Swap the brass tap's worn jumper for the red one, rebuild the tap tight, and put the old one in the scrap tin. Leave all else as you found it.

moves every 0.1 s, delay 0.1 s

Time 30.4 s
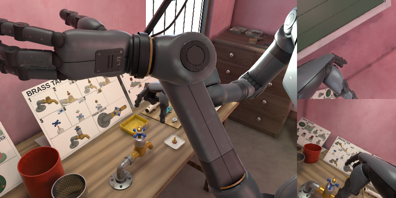C533 R503621412470595497424478561053t517497624i527589624m506544575r487540567e600618450 L462528334414483548549501587096t517513622i529394623m506393625r482393621e557612310

R491508499500506493500t500510494i500490486
R491508498500506494500t500512487i499490486
R492508499499506494500t500512486i499490492
R493507499499507493500t500510489i499490497
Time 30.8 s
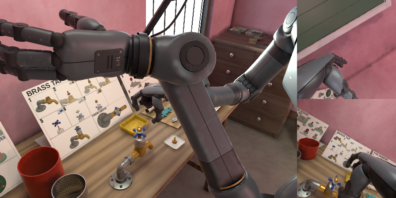C533 R499624412478597499428484567033t517511615i527577610m506544575r487540567e595618446 L462528334414483548549501587096t517513622i529394623m506393625r482393621e557612310

R494508499500507493500t500510495i500495500
R494508499500506494500t500506499i500499500
R494508499500506494500t500506498i499492497m500500499r500500499
R495508500500506493500t500500499i500498500m500500501r500501500
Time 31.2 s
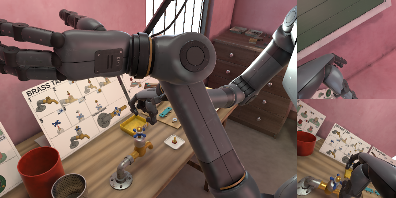C533 R497628411487599500434492574020t517521608i526571609m506544575r487540567e589617440 L462528334414483548549501587096t517513622i529394623m506393625r482393621e557612310

R496509500499507493500t500502500m500500501r500500501
R496509500499507494500t500501500i500498500m500500501r500500501
R497508500500505495500t501510498i499490496m500500497r500500497
R498508500500503496500t500501500i500499500m500500499r500500499
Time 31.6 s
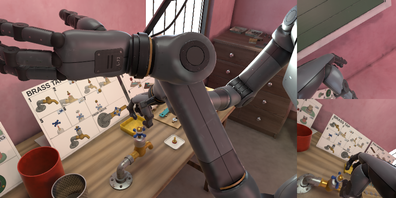C533 R496632411497600500441499581015t517524607i526566608m506544575r487540567e585616435 L462528334414483548549501587096t517513622i529394623m506393625r482393621e557612310

R500507500500502498500i501505502
R500504500r500500502
Rm500500501
Ri500501500
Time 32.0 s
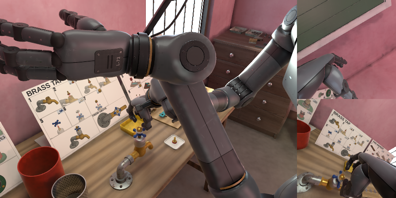C533 R495634411500600500443500582015t517524607i526569609m506544575r487540567e584616433 L462528334414483548549501587096t517513622i529394623m506393625r482393621e557612310

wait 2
R499507501i500499499
R498513503t500501500i500499500
R498515503e502500504
R499514501t500502500i500498500
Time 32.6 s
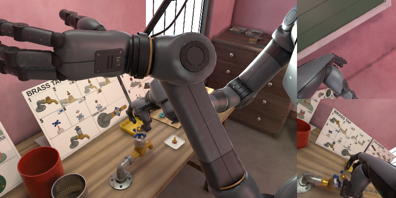C533 R495637412500600500443500582015t517525607i526568609m506544575r487540567e584616434 L462528334414483548549501587096t517513622i529394623m506393625r482393621e557611310

R500509500t500504500i500495500
Rt500504500
Ri500495500
R500500500t500502500i500495500
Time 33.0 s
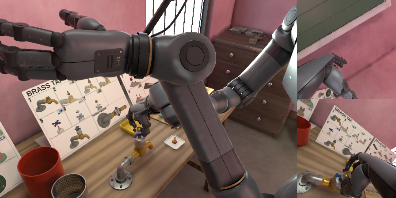C533 R494641412500600500443500582009t517528607i525564609m506544575r487540567e585616434 L462528334414483548549501587096t517513622i529394623m506393625r482393621e557611310

Rt500502500i500495500
Rt500498500i500495500
Rt500499499i500499499
Rt501504498i500496497m500500498r500500498
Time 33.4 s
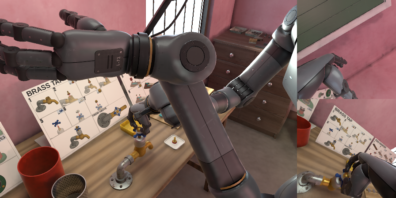C533 R494641412500600500443500582007t517528607i525559609m506544575r487540567e585616434 L462528334414483548549501587096t517513622i529394623m506393625r482393621e557611310

Rt501508497i500493495m500500497r500500497
Ri500493497
R501500500500496500500t501507498i500492496m500500497r500500497
R500500500500477500500t500505499i499494497m500500497r500500497
R499500500500456500500t500503499i499495497m500500497r500500497
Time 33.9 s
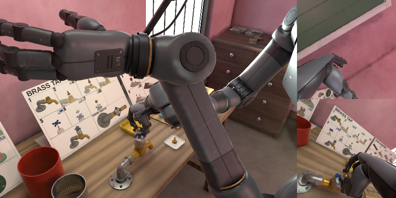C533 R494641412500600500438500578005t517530607i525559609m506544571r487540563e587616438 L462528334414483548549501587096t517513622i529394623m506393625r482393621e557611310

R499500499500447500500t501505498i500494496m500500497r500500497e519493549
R499500499500444500500t501506498i499493496m500500497r500500497
R499500498500444500500t501508497i499491495m500500497
R499500498499444501500t501509497i499490495m500500497r500501498
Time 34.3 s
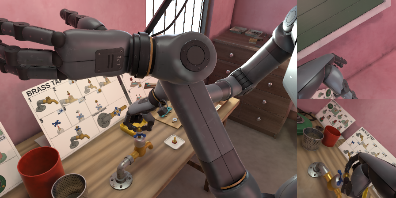C533 R494641412501600501402501521005t517530607i525559609m506544568r487541560e592613454 L462527334414483549549501587096t517513622i529394623m506393625r482393621e557611310

R500500498499444501500t502510496i499489494m500500497r500501498
R500500498499445500500t503511495m500501498
R500501498500445500500t504513495i499487493r500501499
R500500497499448500500m500501499
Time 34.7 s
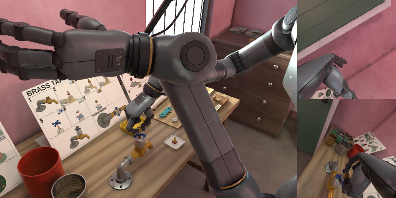C533 R494641411500600501425501434005t516530607i525558609m506544564r487541557e586598472 L462528334414483549549501587096t517513622i529394623m506393625r482393621e557611310

R500500498499467500500
R499500498499488500500
hold
hold
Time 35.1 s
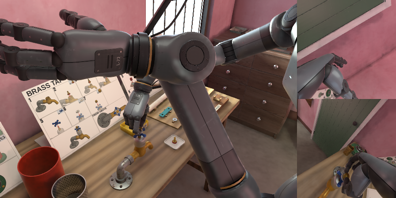C533 R494640411500600500456500410005t516530607i525558609m506545563r487542557e581593473 L462528334414483548549501587096t517513622i529394623m506393625r482393621e557611310

R500501499501477499500e483494493
R500501500501455500500t503512495i499489493
R500502499500446500500
R500502499500445500500t503511496i499490494
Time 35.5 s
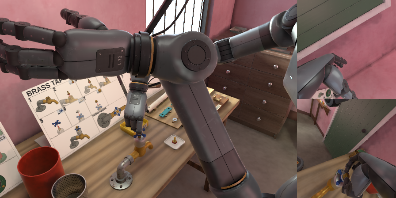C533 R494640411499600500497500400005t516530607i525558609m506545563r487542557e570589468 L463528334414483548549501587096t517513622i529394623m506393625r482393621e557611310

R500502499500445500500
R500502499501444499500t502508497i499492496
R500502499502445499500t501503499i500497499
R501502498501452500500t500499500i500501500e473479467
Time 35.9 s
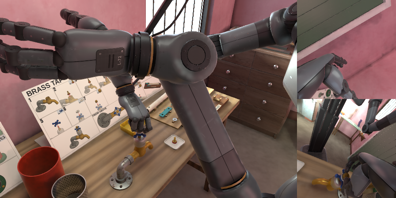C533 R494640411500600499571500430005t517530607i525558609m506545563r487542557e554581452 L463527334414483548549501587096t517513622i529394623m506393625r482393621e557611310

R500502499501490500500t499498500
R499502499501532499500i500502500e513503523
R499501501500552499500t499497500i500503500
R500499502500555500500t500494501i501507500m500500502r500499501
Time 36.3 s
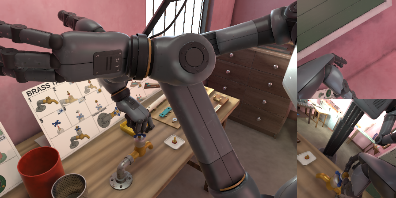C533 R494641410500600500575500434008t517528607i525560609m506545563r487542557e554579454 L462528333414483548549501587096t517513622i529394623m506393625r482393621e557611310

R500499503500556500500t501494500i501507500m500499505r500499505e542521538
R499499502499557500500t501498500m500500506r500499505 L500500500
R499500501499557500500t500502500m500500506r500499506 L500500499
R499500500499556500500t500503500m500500506r500499505 L500500499
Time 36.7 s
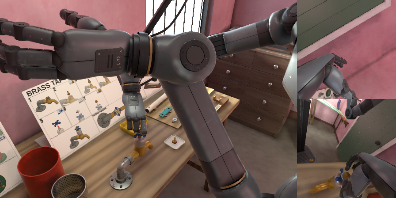C533 R494641411500600501503501400017t517522608i526567609m506544568r487541561e570586470 L462528334414483549549501587096t517513622i529394623m506393625r482393621e557611310

R500499500499555500500m500499505
R501499500499553501500r500500503
R501499500500554501500m500500502
R500499500500555501500m500500501r500500501e521536478
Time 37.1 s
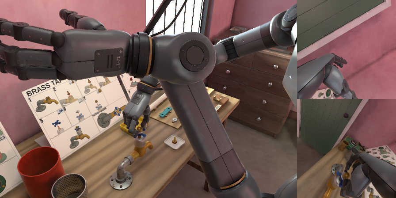C533 R494641412501600500424501436014t517525608i526567609m506544574r487540566e587596475 L462528334414483549549501587096t517513622i529394623m506393625r482393621e557611310

R499499500500556501500
R500499501500557501500t500502500i500497500 L500500499
R500499501501557500500t500505500i499495500
R501500500501557500500i499495500
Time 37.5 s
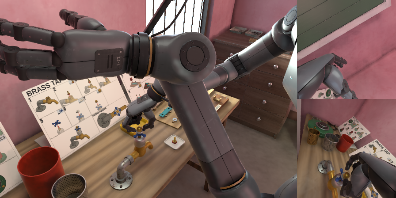C533 R494641412501600499401501512012t517526608i526566609m506544575r487540567e590610459 L462528334414483548549501587096t517513622i529394623m506393625r482393621e557611310

R501500500501557500500i499495500e480513451
R501499499501554500500i499495500
R500498499502536500500t500497500i499494500
Rt501499499i500499499
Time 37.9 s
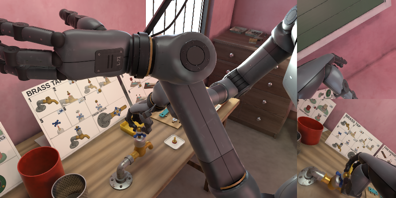C533 R495641412500600499438501579006t517529608i525560610m506544575r487540567e583614441 L462528334414483548549501587096t517513622i529394623m506393625r482393621e557611310

R501500500t501503498i500496497m500500498r500500498
Rt501507497i499494495m500500497r500500497
Rt501505499i500495497
R501499500t500505498i499494496m500500497r500500497
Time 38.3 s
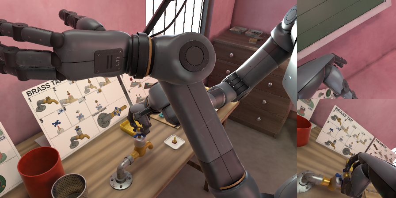C533 R494641412500600500442500582005t518530606i525559609m506544573r487540565e582614440 L462528334414483548549501587096t517513622i529394623m506393625r482393621e557611310

R500499500500490500500t500506498i499492496m500500497r500500497
R500499501500469501500m500500497r500500497
R500499501499452501500t501508498i499490495m500500497r500500497e520493547
R500499500500445500500m500500497r500500497
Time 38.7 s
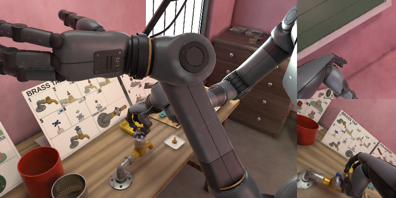C533 R494641412500600500427500568004t517530607i525559609m506544570r487540562e585613446 L462528333414483548549501587096t517513622i529394623m506393625r482393621e557611310

R500499500500444500500i499490495m500500497
R500500500499445501500m500500497r500501498
R500500499499445501500
R500500499500444500500m500501498r500501499
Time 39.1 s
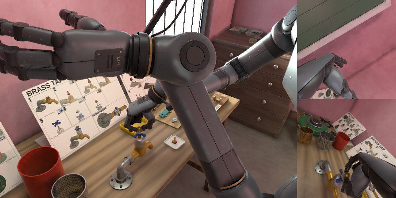C533 R494641412500600501401500483004t517531607i525559609m506544565r487541558e590603470 L462528334414483549549501587096t517513622i529394623m506393625r482393621e557611310

R499500499499445500500
R499501500499445500500t502508497r500501499
R499501500500445500500
R500501499500445500500
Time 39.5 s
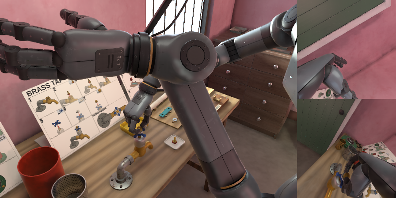C533 R494640411500600501446501416005t517531607i525558609m506545564r487542557e580588477 L463527334414483548549501587096t517513622i529394623m506393625r482393621e557611310

R500501499499444499500
R500501499499444499500
R500501498500444500500
R500501498500444500500
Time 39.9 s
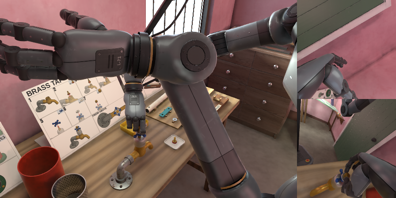C533 R494640411500600500515500401005t517530607i525558609m506545564r487542557e567584469 L463528334414483548549501587096t517513622i529394623m506393625r482393621e557611310

R500501498500444499500t501505498i500494497
R501502498501445499500t500501500i500499500
R500501498501465500500t500499500i500501500
R500501498501508500500t499498500i500502500
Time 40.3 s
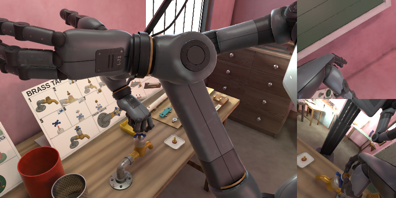C533 R494640411500600499586500449005t518530607i525558609m506545564r487542557e551577450 L462528334414483548549501587096t517513622i529394623m506393625r482393621e557611310

R500501499501542499500t499497500i500502500e520510530
R500500502500554499500t499497500i500503500
R499499502499555500500t500494501i501508500m500499504r500499503
R499499502499556500500m500500506r500499505
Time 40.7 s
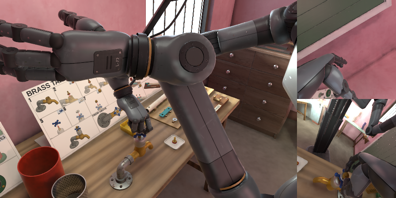C533 R494641411500600501545501411010t517526607i525562609m506545564r487542557e562582464 L462528334414483549549501587096t517513622i529394623m506393625r482393621e557611310

R500499501499556500500t500499500m500500506r500499505 L500500499
R500500500499556500500m500500506r500499506
R499499500499556500500m500499505r500499505 L500500499
R500499500499554500500t501501500
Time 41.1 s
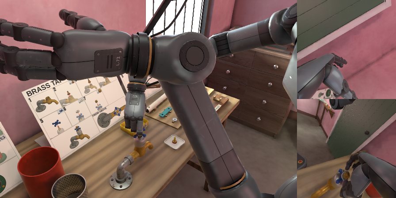C533 R494641411500600501475501403016t517524608i526568609m506544571r487541563e575586475 L462528334414483549549501587096t517513622i529394623m506393625r482393621e557611310

R501499500499553501500m500500502r500500502
R500499500500554501500
R500499500500556501500t500501500
R500499500500556501500
